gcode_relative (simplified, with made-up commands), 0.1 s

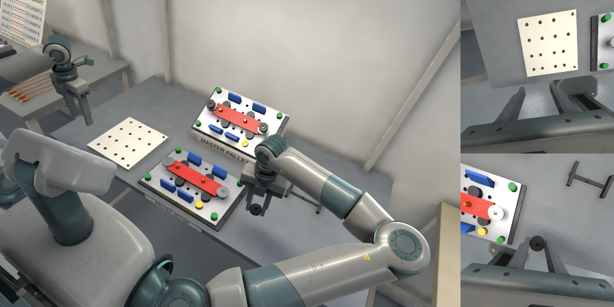R 466 -215 118, -1 0 -100, 16 -99 0, 39. L 399 492 185, 0 0 -100, 0 -100 0, 66. Base. Camera -45 -347 867, 64 31 -71, 52 -85 9

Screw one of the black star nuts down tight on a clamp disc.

T1 G91 G1 X2.0 Y23.7 Z0.3 A0.0 B0.1 C4.5 S28.7
